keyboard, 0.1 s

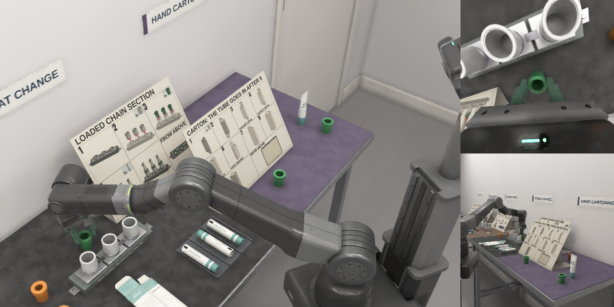R -403 1251 1018, 0 100 0, -79 0 -62, 40. Base. Camera 1307, 1 67 74, 100 -2 0

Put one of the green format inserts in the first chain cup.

> r10 s1 x40
